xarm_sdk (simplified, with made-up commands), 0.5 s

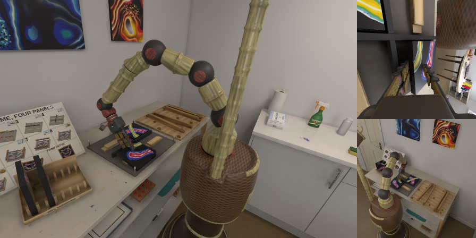R 471 189 914, -65 0 -76, -76 1 65, 39. Base. Camera -115 752 1515, 42 -79 -45, -86 -51 10
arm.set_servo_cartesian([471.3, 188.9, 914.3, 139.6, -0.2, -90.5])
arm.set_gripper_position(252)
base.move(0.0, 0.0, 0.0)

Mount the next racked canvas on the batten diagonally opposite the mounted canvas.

arm.set_servo_cartesian([482.4, 189.4, 933.2, 140.2, -0.3, -90.6])
arm.set_gripper_position(247)
